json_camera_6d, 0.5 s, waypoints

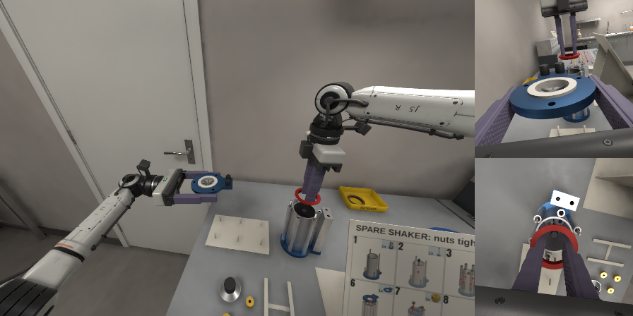R 202 103 456, 0 88 48, -10 48 -87, 26. L -70 87 504, 100 0 0, 0 48 -88, 100. Base. Camera 536, 0 -88 -48
{"right": {"position": [0.202, 0.103, 0.456], "rotation": [0.995, 0.044, -0.086, -0.097, 0.479, -0.873], "gripper": 0.026}, "left": {"position": [-0.070, 0.087, 0.504], "rotation": [-0.002, -0.878, -0.478, 0.001, 0.478, -0.878], "gripper": 0.100}, "base": [0.000, 0.000, 0.000]}

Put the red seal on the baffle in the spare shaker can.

{"right": {"position": [0.177, 0.096, 0.469], "rotation": [0.999, 0.019, -0.043, -0.047, 0.478, -0.877], "gripper": 0.030}, "left": {"position": [-0.057, 0.086, 0.506], "rotation": [-0.002, -0.879, -0.477, -0.019, 0.477, -0.879], "gripper": 0.091}, "base": [-0.005, 0.000, -0.065]}
